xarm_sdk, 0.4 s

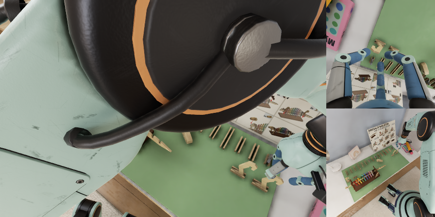R 318 -491 136, -1 1 -100, 38 93 0, 33, tips 0 -35 147, 16 10 147, -17 10 147. Base. Camera 69 -253 600, 60 18 -78, 29 -96 0
arm.set_servo_cartesian([317.9, -491.2, 136.2, 179.8, -0.4, 157.7])
arm.set_gripper_position(199)
arm.move_thumb(0.0, -35.4, 146.6)
arm.move_index(16.3, 9.7, 146.6)
arm.move_middle(-16.9, 9.8, 146.9)
base.move(0.0, 0.0, 0.0)

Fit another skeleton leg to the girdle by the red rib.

arm.set_servo_cartesian([316.6, -500.2, 126.1, 180.2, 0.0, 161.5])
arm.set_gripper_position(196)
arm.move_thumb(0.0, -35.5, 146.6)
arm.move_index(16.3, 9.8, 146.7)
arm.move_middle(-16.3, 9.3, 146.1)
base.move(0.0, -0.1, 0.0)
